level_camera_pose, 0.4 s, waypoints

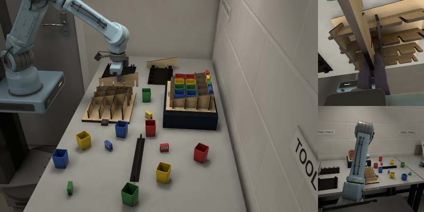R -159 592 1112, 0 100 0, -6 0 -100, 5. Base. Camera 731, 1 55 83, 100 -2 0
R460648528500600500494500400005 B500500500

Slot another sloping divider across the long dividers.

R450650512500600500494500400000
